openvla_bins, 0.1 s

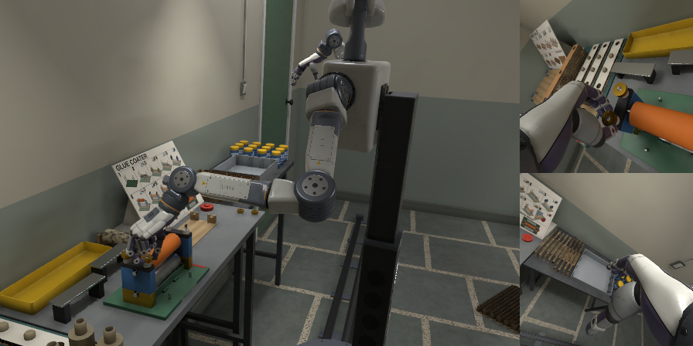R 203 -394 1882, -4 95 30, -91 -15 37, 96, tips 15 -12 123, 21 106 124, 4 106 125, -13 107 122, -28 104 102. L -288 215 1090, -4 95 30, 87 -12 48, 20, tips 16 -29 124, 22 -65 124, 5 -62 123, -10 -41 57, -22 -41 52. Base. Camera 701, 4 -95 -30

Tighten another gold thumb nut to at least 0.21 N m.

128 128 128 128 128 128 255 128 128 128 128 128 128 128 128 128 128 128 128 128 128 128 128 128 128 128 135 130 14 128 128 128 128 128 128 128 128 128 128 128 128 128 128 128 128 128 128
